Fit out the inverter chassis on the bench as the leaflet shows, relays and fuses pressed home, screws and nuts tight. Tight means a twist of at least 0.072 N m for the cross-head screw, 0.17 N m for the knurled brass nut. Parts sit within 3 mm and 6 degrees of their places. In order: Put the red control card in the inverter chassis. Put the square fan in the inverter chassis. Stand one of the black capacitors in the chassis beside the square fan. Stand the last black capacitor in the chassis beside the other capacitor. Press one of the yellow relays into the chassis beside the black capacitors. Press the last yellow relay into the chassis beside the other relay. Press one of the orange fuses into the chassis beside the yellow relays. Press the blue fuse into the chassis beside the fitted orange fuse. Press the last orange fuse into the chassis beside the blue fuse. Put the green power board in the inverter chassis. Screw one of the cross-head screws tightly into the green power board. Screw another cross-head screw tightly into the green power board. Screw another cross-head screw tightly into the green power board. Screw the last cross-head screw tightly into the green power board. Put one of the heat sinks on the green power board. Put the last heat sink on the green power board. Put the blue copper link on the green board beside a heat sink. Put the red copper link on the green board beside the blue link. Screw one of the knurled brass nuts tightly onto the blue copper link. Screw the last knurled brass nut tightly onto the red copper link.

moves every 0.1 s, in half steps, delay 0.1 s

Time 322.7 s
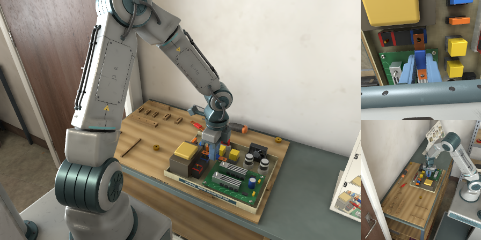C535 R527659423501600500550500586017e472533406

hold
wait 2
R500502500
R503504499
R503504499
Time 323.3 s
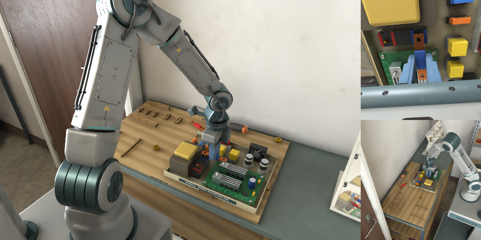C535 R527659423501600500550500586017e472533406

R501504498499500497500
R501504498
R501504498500500500500
R502506501
